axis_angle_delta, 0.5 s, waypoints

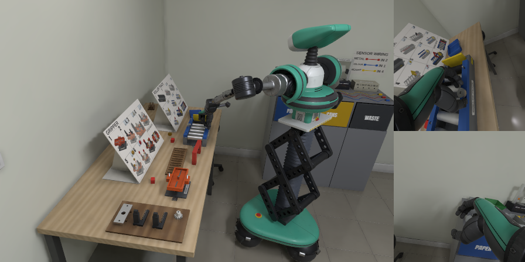R 462 -399 1046, 61 -6 -79, 41 -83 38, 36, tips 15 21 124, 24 73 125, 6 73 125, -10 40 66, -21 39 60. L 404 375 920, 1 0 -100, -91 40 0, 34, tips 15 -22 124, 24 -71 125, 6 -71 125, -10 -40 66, -21 -39 59. Base. Camera -689 1448 1686, 66 -59 -47, -66 -75 3

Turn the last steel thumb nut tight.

right position: 0.0 0.0 0.0; gripper: 3.6; thumb: 0.0 -0.1 0.0; middle: 0.0 0.0 0.0; ring: 0.0 0.0 0.0; little: 0.0 0.0 0.0
left position: -0.1 0.1 0.0; rotation: 0.00 0.01 1.00 26.1; gripper: 0.4; thumb: 0.2 -2.3 -0.5; index: -0.1 1.3 -0.3; middle: 0.0 1.2 -0.3; ring: 0.0 0.0 -0.3; little: 0.0 0.0 -0.3
base: 0.0 0.0 0.0
